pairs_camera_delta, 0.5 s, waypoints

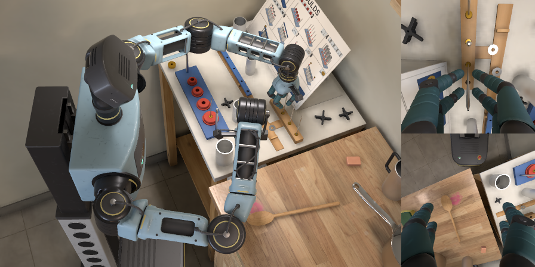R 124 62 1492, 0 53 85, -2 -85 53, 112, tips 19 -66 131, 19 66 131, -19 66 131, -19 -66 131. L 281 -115 1813, 0 53 85, -91 34 -22, 12, tips 18 14 131, 19 -14 131, -19 -14 131, -19 15 131. Base. Camera 1550, 0 -53 -85

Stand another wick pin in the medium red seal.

R: position x=+0 y=+0 z=+0 rotation rx=+0.1 ry=+0.0 rz=+0.0 | L: position x=-1 y=+1 z=+2 grip=-11 thumb thumb_x=+0 thumb_y=-6 thumb_z=+0 index index_x=+0 index_y=+5 index_z=+0 middle middle_x=+0 middle_y=+5 middle_z=+0 ring ring_x=+0 ring_y=-5 ring_z=+0 | base forward=+0 left=+0 turn_left=+0.0
